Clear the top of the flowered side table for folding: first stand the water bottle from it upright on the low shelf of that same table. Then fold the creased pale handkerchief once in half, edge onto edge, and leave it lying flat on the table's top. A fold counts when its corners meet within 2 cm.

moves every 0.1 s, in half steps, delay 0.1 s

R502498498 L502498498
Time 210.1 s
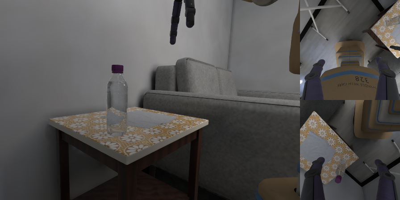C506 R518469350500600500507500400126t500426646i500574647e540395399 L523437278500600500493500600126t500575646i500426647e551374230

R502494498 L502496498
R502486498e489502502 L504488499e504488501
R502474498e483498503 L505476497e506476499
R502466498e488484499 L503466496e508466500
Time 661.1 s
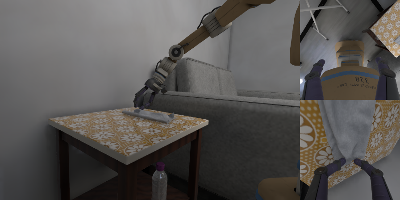C506 R491529439445583491437452439020t500481646i500518647e570437423 L523433278500600500493500600126t500575646i500426647e556368228

hold
hold
R501488504500498500500
R501478513500498498500
R499474522502498490500
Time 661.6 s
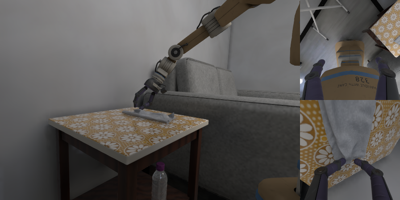C506 R491529440446583491437452439020t500481646i500518647e570437422 L523433278500600500493500600126t500575646i500426647e556368228

R496476528504496482500
R492476529507494477500
R490478527507496475500
R490480527507496475500
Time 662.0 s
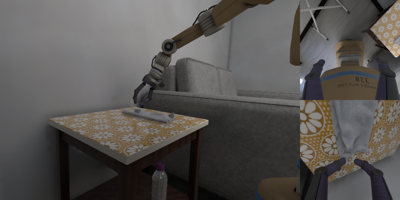C506 R490524446457590492434462435020t500481646i500518647e560436421 L523433278500600500493500600126t500575646i500426647e556368228

R493482523507496477500
R495486513505498485500
hold
hold
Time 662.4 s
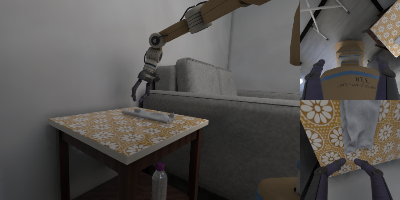C506 R489522450469595494431473433020t500481646i500518647e550435418 L523433278500600500493500600126t500575646i500426647e556368228

R502496498
R503496496
R508498491500510502500
R512500484497522505500
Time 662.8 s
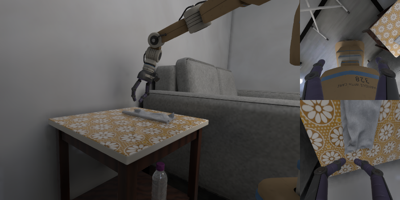C506 R489522450469595494430473433020t500481646i500518647e549435418 L523433278500600500493500600126t500575646i500426647e556368228

R514502481494530507500
R517502479494532507500
R517502477494532507500
R517502477494532507500
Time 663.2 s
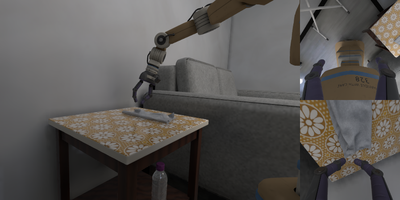C506 R492524446464593499418468453020t500481646i500518647e562435422 L523433278501600500493500600126t500575646i500426647e556368228

R517502477494534507500
R515504477494532509500
R513510476494530507500
R511516478494526507500
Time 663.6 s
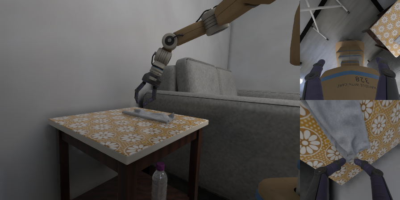C506 R495525442459591505411462475020t500481646i500518647e570435423 L523433278501600500493500600126t500575646i500426647e556368228

R504520482495516503500
R500520490498506502500
R499512496
hold
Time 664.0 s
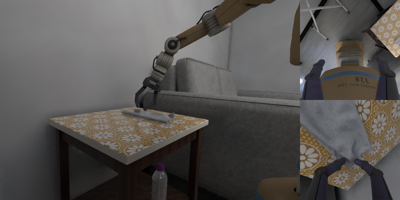C506 R495530440458591506410460482020t500481646i500518647e569436423 L523433278501600500493500600126t500575646i500426647e556368228

hold
hold
R496498499
R492500500
R492500500
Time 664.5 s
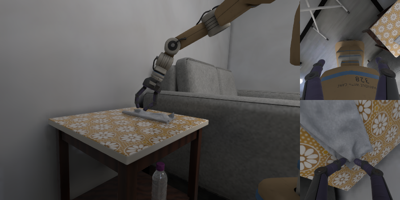C506 R494530440458591506410460482020t500481646i500518647e569436422 L523433278500600500493500600126t500575646i500426647e556368228

R492498500500500502500
R489498502
R489496502
R493496505
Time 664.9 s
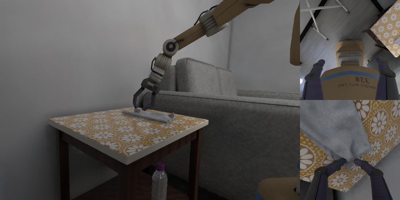C506 R492531440458590506410459482020t500481646i500518647e566436422 L523433278500600500493500600126t500575646i500426647e556368228

R493496505
R493496505
R494496507
hold
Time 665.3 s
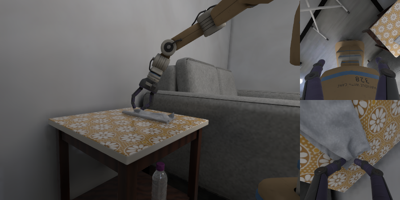C506 R490531441458590506411459482020t500481646i500518647e564436422 L523433278500600500493500600126t500575646i500426647e556368228

hold
hold
R500492500
R498490502500502500500
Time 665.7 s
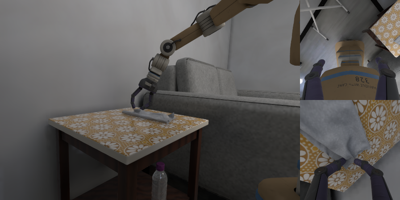C506 R490531442458590506410459482020t500481646i500518647e564436422 L523433278500600500493500600126t500575646i500426647e556368228

R498490502
R498490502
R499492504
R499494506
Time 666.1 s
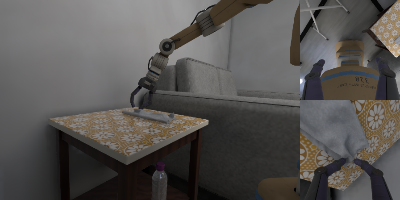C506 R489530443458590506410459483020t500481646i500518647e563436422 L523433278500600500493500600126t500575646i500426647e556368228

R501496506
R501496506
R503496507502500500500
R503496507
